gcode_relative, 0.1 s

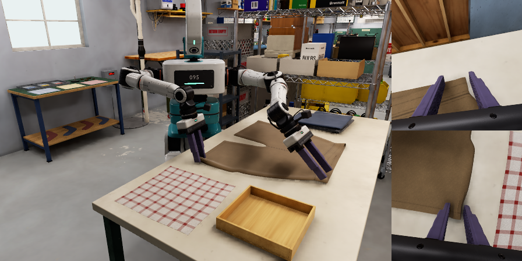R 567 12 17, 15 22 -96, 83 -56 0, 30. L 741 433 34, 45 55 -70, 77 -64 0, 55. Base. Camera 1581 -18 499, -94 1 -34, 2 100 -2

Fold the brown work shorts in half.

T1 G91 G1 X-0.2 Y0.4 Z0.0 A0.3 B-0.1 C0.0 S16.9
